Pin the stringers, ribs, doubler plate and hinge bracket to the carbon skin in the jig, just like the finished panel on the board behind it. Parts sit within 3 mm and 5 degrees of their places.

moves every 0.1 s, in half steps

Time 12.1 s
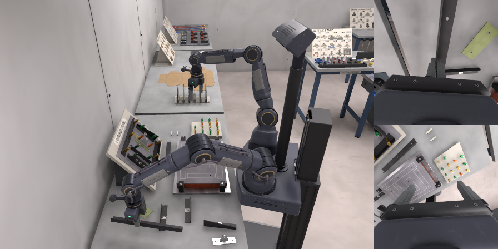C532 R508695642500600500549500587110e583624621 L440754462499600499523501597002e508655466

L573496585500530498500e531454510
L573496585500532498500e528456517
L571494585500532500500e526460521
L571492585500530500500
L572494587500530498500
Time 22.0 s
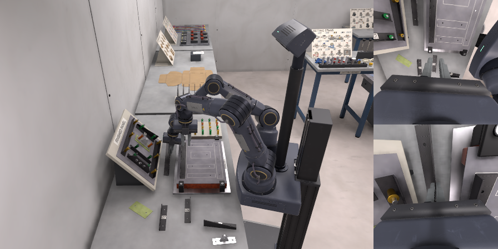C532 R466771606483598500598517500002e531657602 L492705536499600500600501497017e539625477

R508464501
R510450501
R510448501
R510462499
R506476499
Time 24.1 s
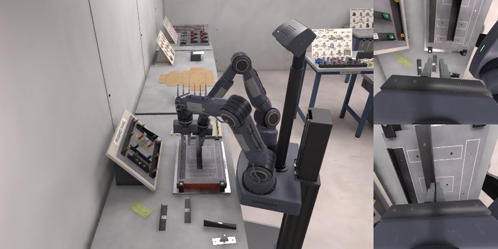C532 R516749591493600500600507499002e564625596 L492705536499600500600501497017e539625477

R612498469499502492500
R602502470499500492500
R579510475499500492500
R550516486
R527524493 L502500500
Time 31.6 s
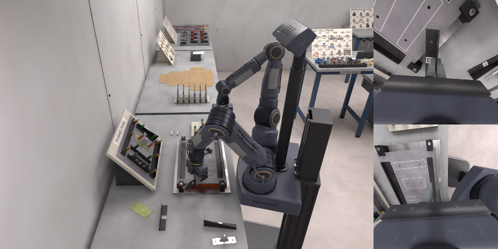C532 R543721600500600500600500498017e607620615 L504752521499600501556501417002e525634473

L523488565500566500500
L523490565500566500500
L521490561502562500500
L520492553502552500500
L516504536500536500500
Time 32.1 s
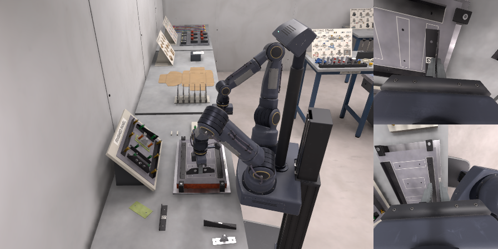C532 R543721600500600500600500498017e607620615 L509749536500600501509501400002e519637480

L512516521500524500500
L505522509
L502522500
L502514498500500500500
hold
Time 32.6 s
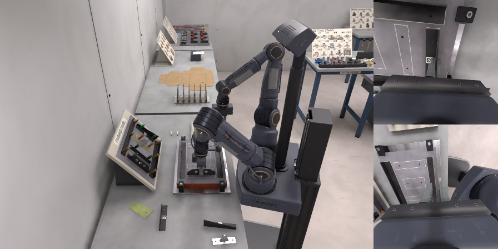C532 R543721600500600500600500498017e607620615 L510755539500600501498501400002e515640484

hold
hold
L502506498
L502514498
L502516500500500502500
L502512500
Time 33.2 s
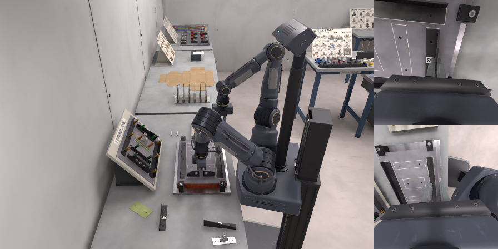C532 R543721600500600500600500498017e607620615 L510757539499600500498500400002e513641486

L504510498
L502508498
L502504498
hold
hold
R503500506 L500500498500500502515
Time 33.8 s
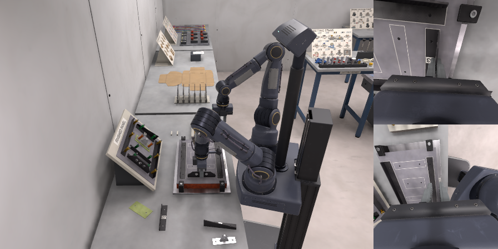C532 R543721600500600500600500498017e607620615 L511759539500600501498501400002e513642487

R506500517 L500498498
R514500536 L502486498
R518500548 L502472500
R518500550 L502454500
R515498544 L500446498
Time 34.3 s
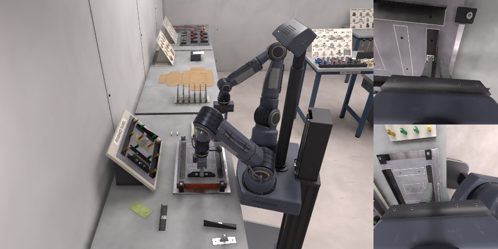C532 R546721610500600500600500498017e612621618 L511753539499600500498500400017e516639484

R512498532 L495442491500494500500
R508498517 L488448484500488498517
L475468471500476498500
R502500502500500500500 L461492455500462500500
L444514441500450500500
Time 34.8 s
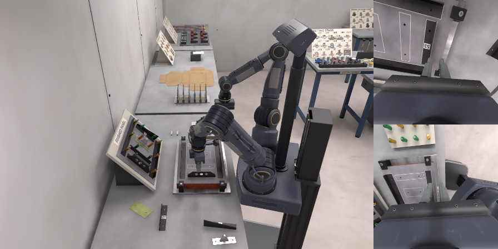C532 R547721615500600500600500498017e614622619 L507743534500600501511501401017e524634476

L432524430500442500500
L428526423500438500500
R502498498 L430524425500438500500
L432524426500438500500
L430526423500436502500
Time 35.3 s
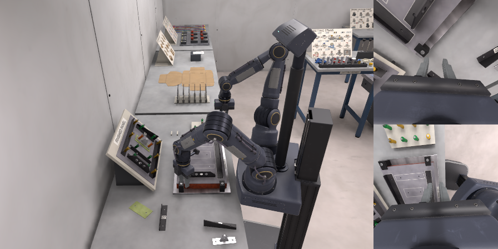C532 R547721615500600500600500498017e614622619 L486750513500600501566500425034e522637470

L430526423498438502500
L432526424498438500500
L430526423500438500500
L432524426500440502500
L441522435500448502500
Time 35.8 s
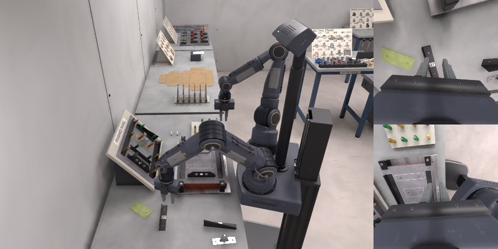C532 R547721615500600500600500498017e614622619 L468757493500600500596500473034e517644466

L452518446500456500500
L468512464500470500500
L480506480500482502500
L493500491500492502500
L498498496
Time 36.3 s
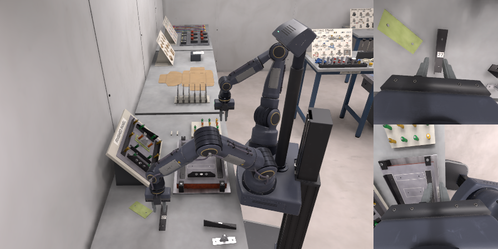C532 R547721615500600500600500498017e614622619 L460761484500600500600500498034e513649464

hold
hold
L502514502500500500484
L502530502
L502540502498502500500
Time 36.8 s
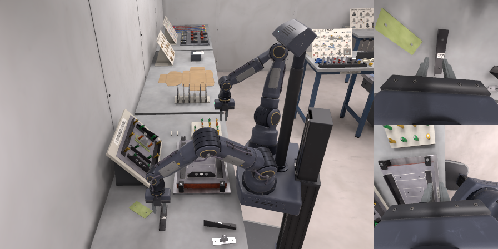C532 R547721615500600500600500498017e614622619 L460764484500600500600500498034e512651464

L502540502
L502532502
L502520500
L502508498
L502502500
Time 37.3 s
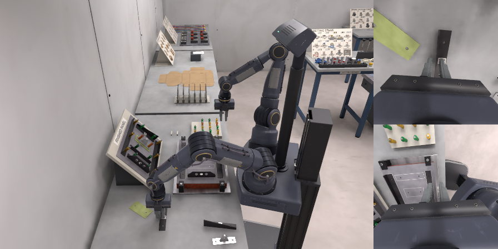C532 R547721615500600500600500498017e614622619 L459771484500600499600500497018e508655465

hold
L502498500500500500482
hold
L502498500
hold
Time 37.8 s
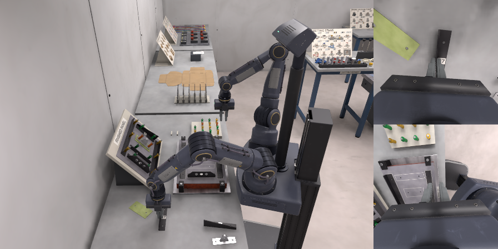C532 R547721615500600500600500498017e614622619 L460771484500600499600500497002e508655465

hold
L502488500
L502474500
L502456502
L502446502
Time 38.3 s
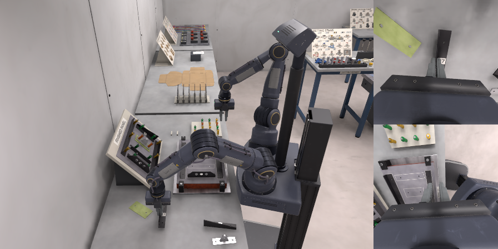C532 R547721615500600500600500498017e614622619 L459765484500600499600500497002e510652465

L502452502
L502468500
L502484500
hold
hold
hold
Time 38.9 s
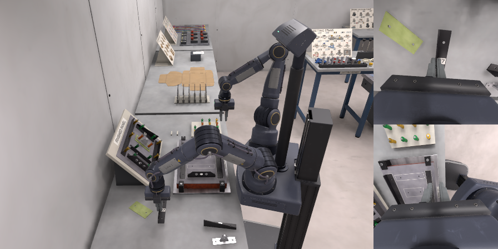C532 R547721615500600500600500498017e614622619 L460759484500600499600500497002e513648465

L506484501500498500500
L509468507500494500500e517484496
L521466527500482502500
L537474547500470500500
L552476573500458500500
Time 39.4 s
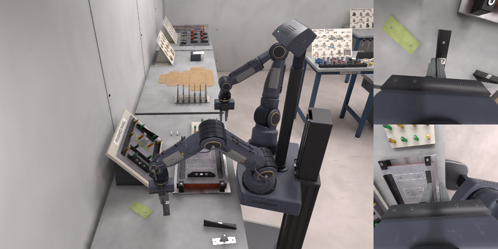C532 R547721615500600500600500498017e614622619 L465753492500600499599501514002e517643467

L562478586500448500500
L564480590500444500500
L564480590502442500500
L568480591502442498500
L570478589500442498500
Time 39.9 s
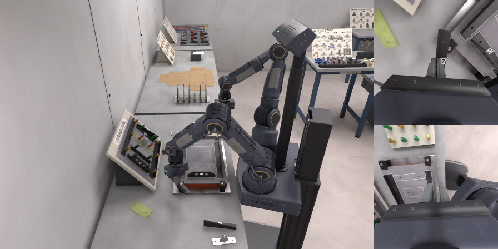C532 R547721615500600500600500498017e614622619 L480748514500600500582501557002e523634480

L568476591500444500500
L568476593500442500500
L566480592500442500500
L566482590500442500500
L568480591500442500500
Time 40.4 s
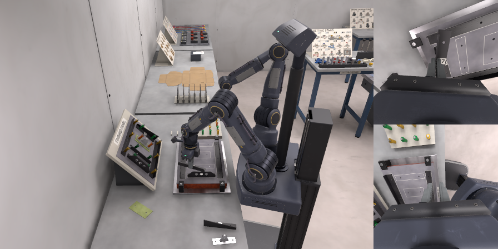C532 R547721615500600500600500498017e614622619 L497743539499600499542501591002e530628496

L564482586502446500500
L556500575502454498500
L544522557502462498500
L528548536500474500500
L516560516500486500500
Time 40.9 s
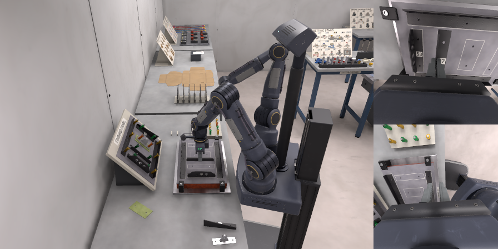C532 R547721615500600500600500498017e614622619 L510748557500600499503501600002e533629512

L509552505
L506534501
L502516498
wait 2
L502498498
L502500498
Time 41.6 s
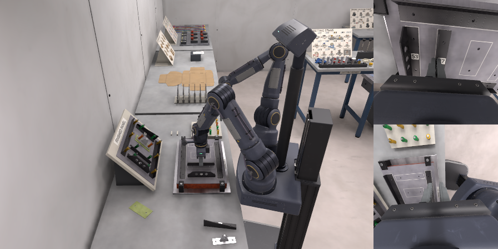C532 R547721615500600500600500498017e614622619 L511755558500600499502501600002e530632518

L502508498
L502514498502500500500
L502514498
L500512498
L500510498
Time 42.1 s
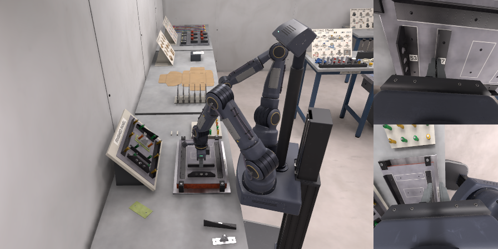C532 R547721615500600500600500498017e614622619 L511758558500600500502500600002e529634519

L500508498
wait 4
L500500498
L500502496
hold
hold
L500502496500500502515
hold
hold
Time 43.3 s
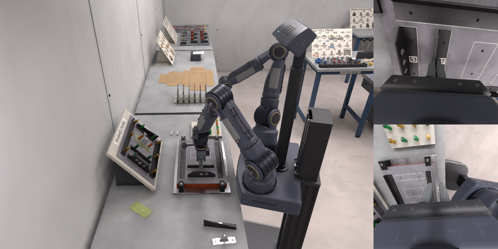C532 R547721615500600500600500498017e614622619 L511759557500600500502500600002e528634520

hold
hold
L502500498
hold
hold
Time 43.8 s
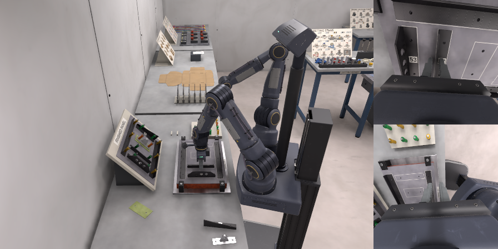C532 R547721615500600500600500498017e614622619 L511759557500600500502500600017e529634520

L500492498
L500482498
L502466498
L504452498
L504440498
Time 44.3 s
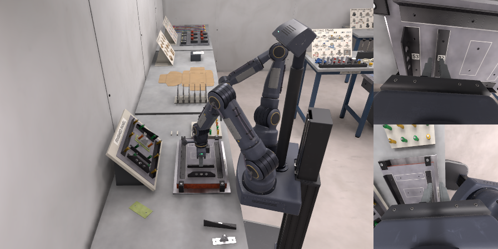C532 R547721615500600500600500498017e614622619 L511753557499600500502500600017e532631516

L502436498e517478456
L500444498e515484461
L498462496
L500480498
L502490498
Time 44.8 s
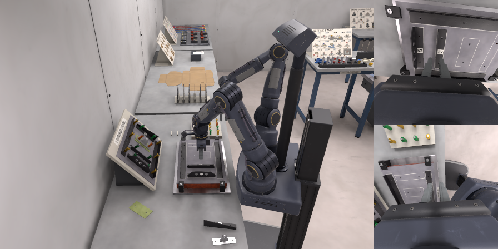C532 R547721615500600500600500498017e614623619 L511741557500600500502500600017e536627508

hold
hold
hold
B500496504
B499483515
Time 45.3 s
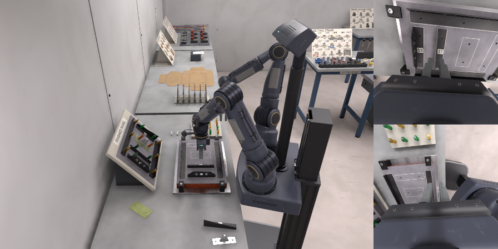C532 R547721615500600500600500498017e614623620 L511740557500600500502500600017e536627508

B498467528
L503500506498500500500 B497456537
B497455538
B497462533
B498478520
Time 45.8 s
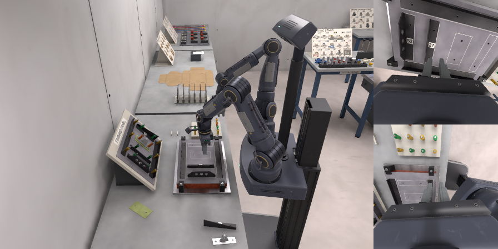C532 R544721629500600499599500511017e610622640 L516741567500600499489501599017e546627520

hold
L501498490
hold
hold
hold
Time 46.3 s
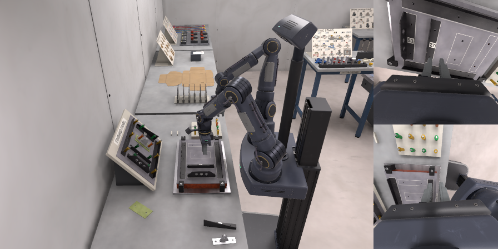C532 R544721628500600500599500511017e610622641 L516740566500600499489501599017e547627520

hold
hold
R504500504 L504502480500502500517
R505500513 L507504461
R507500525 L510508433500504500500
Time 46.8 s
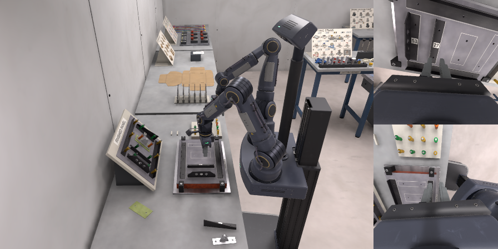C532 R544721630500600500599500511017e610623642 L517741561500600499490501600027e548626518

R510498535 L511510409500508500500
R512498550 L510514394500510500500
R513498560 L511516393500508500500
R512498566 L513516389500508500500
R514498566 L515516387500508500500
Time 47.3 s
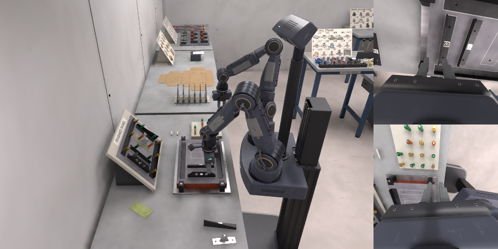C532 R547721645500600499599500511017e615624644 L520745532500600500498500600034e552624502

R513498560 L513516391500508500500
R514498556 L513516391500510500500
R511498546 L515514393500510500500
R510498537 L517514391498508500500
R505498525 L517514393498508502500
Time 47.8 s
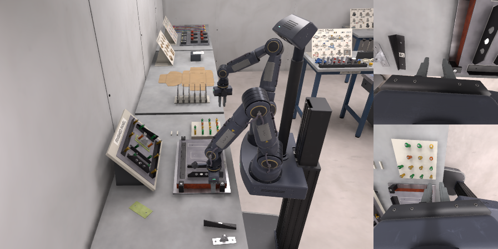C532 R549721658500600499599500511017e616624643 L524750503500600500506500600034e559624488

R504498515 L517518393498508500500
L515520391500510500500
L510520394500510500500
L512518401498508502500
L512516411498506500500
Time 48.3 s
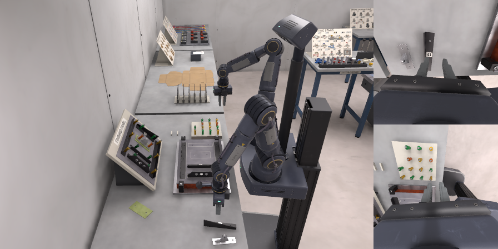C532 R550721660500600500599500511017e616624643 L528755476500600500514500599034e561626479

L510510435498506500500
L507506459
L504502482
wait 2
L500498500
L502500500500500500484
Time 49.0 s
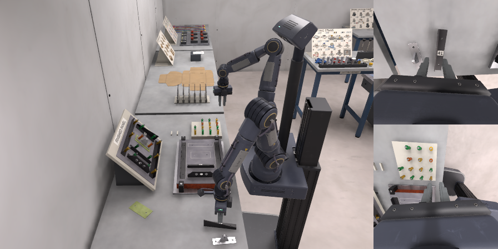C532 R550721659500600500599500511017e616624643 L529756468500600500516500599034e561628476

L502512500
L502526500500502500500
L500538500
L500546502
L500546502
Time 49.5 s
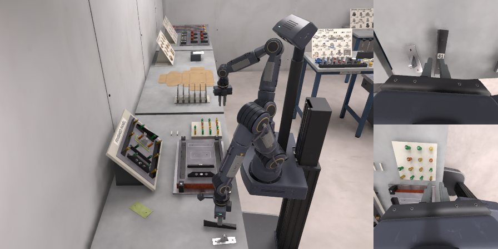C532 R550721659500600500599500511017e616624643 L528764468500600500517500599018e553632474

L502538500
R502500500 L502528498
L502518498
L502508500
hold
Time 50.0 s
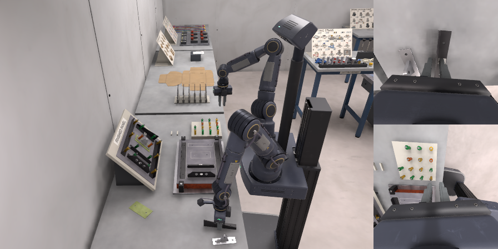C532 R549721659500600500599500511017e615624643 L528771468500600500517500599018e546637472

hold
L502500500500500502482
hold
hold
hold
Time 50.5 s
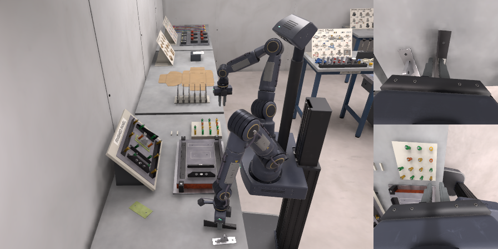C532 R549721659500600500599500511017e615624643 L528771468499600499517501599007e546637472

hold
hold
L502496500
L500482498
L500466498
L500444500
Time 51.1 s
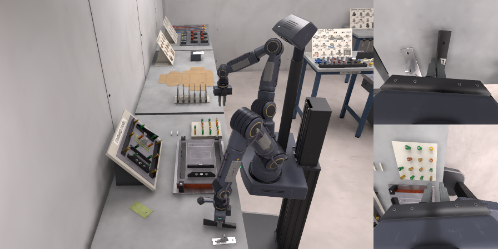C532 R549721659500600500599500511017e615624643 L528769468499600499517501599002e549635473

L502430500
L502438500
L502460500
L502480500
hold
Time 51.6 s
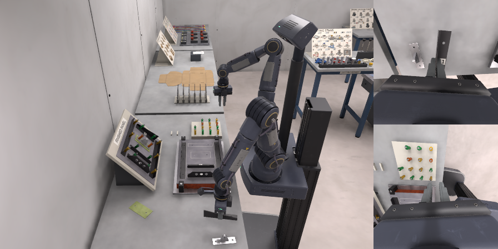C532 R550721660500600500599500511017e615624643 L528755468499600499517501599002e562627477

hold
hold
L502484502
L501466506500504500500
L499454522500514500500
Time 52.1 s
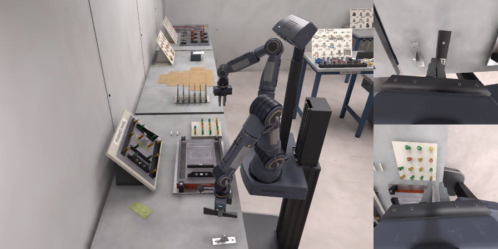C532 R549721659500600500599500511017e615624643 L528751469499600499519501598002e566626478

L497452540500524500500
L494468568500540498500
L491488592502552498500
L490498606502560500500
L489500607502564500500
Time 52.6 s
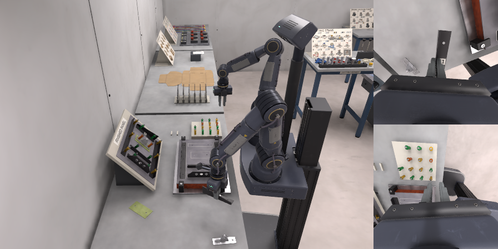C532 R549721660500600500599500511017e615624643 L525745491500600500560500580002e570623481

L491500610500566500500
L491500610500566500500
L491498612502566500500
L491498612502564500500
L491498614502564500500
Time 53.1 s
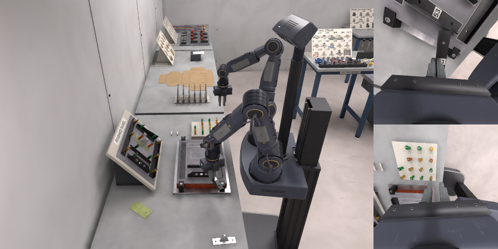C532 R549721660500600500599500511017e615624643 L523745518500600499593500537002e558625487

L490500616502566500500
L491500610502566500500
L494498606502566500500
L496496606502564500500
L495494608500564500500
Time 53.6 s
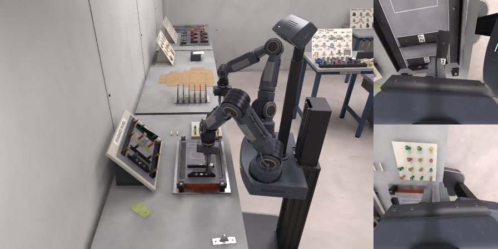C532 R549721660500600500599500511017e615624643 L519745550500600500596500471002e542630499

L493496610500566500500
L491498610500566500500
L489496607502564500500
L489494611502566500500
L489496609502566500500
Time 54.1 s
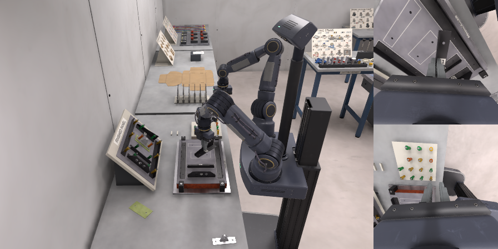C532 R549721660500600500599500511017e616624643 L516744581501600500561499421002e529639516

L489498609502566500500
L489500607502564502500
L492500604502562502500
L493502590502554500500
L493510576500546500500
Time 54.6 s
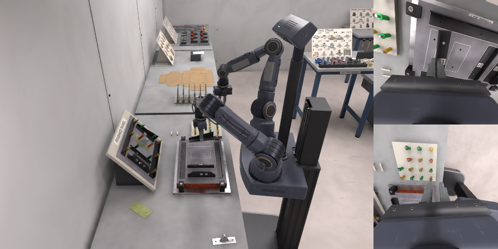C532 R549721660500600500599500511017e616624643 L513744606501600500513500401002e522653536

L494530550500530502500
L499546528502518502500
L499542508e486530513
Re500502504 L500528498
L500514496
